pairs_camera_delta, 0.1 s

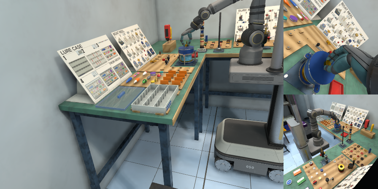R 301 -340 1356, 8 90 43, -92 -10 39, 13, tips 12 25 104, 20 51 105, 5 51 106. Base. Camera 1223, -11 -90 -42

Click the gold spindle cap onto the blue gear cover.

position x=+0 y=+0 z=+2 rotation rx=+0.0 ry=+0.0 rz=+0.0 grip=-13 thumb thumb_x=+1 thumb_y=+15 thumb_z=-5 index index_x=-1 index_y=-6 index_z=-3 middle middle_x=+0 middle_y=-8 middle_z=-4 | base forward=+0 left=+0 turn_left=+0.0
